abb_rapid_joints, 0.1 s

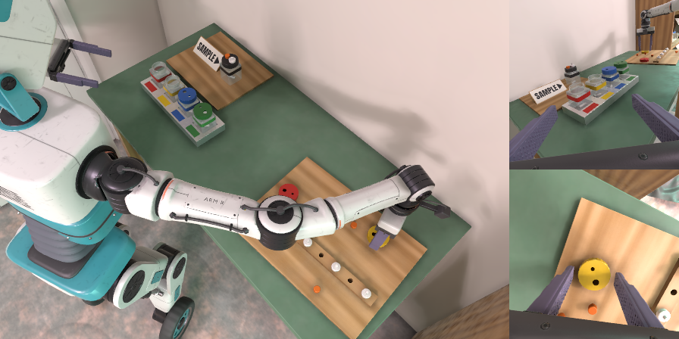R joints 86 83 -89 41 -88 87 -125, 313 -763 38, 0 0 -100, -99 12 0, 70. L joints 41 82 -63 107 -11 43 -105, 444 202 118, 33 -92 -21, -94 -33 0, 128. Torso joints 340. Base. Camera -199 -640 996, 48 23 -84, 43 -90 0
T_ROB_R: MoveAbsJ [85.6,83.4,-89.4,41.2,-87.5,87.2,-125.5], vmax, fine, tool0;
T_ROB_R: g_MoveTo 69.7;
T_ROB_L: MoveAbsJ [40.7,81.9,-62.9,107.1,-10.7,43.4,-104.8], vmax, fine, tool0;
T_ROB_L: g_MoveTo 128.0;
Set_torso [340.5];
Set_base [0.0,0.0,0.0];

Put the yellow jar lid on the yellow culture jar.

T_ROB_R: MoveAbsJ [84.0,83.7,-89.8,41.7,-86.1,85.7,-125.3], vmax, fine, tool0;
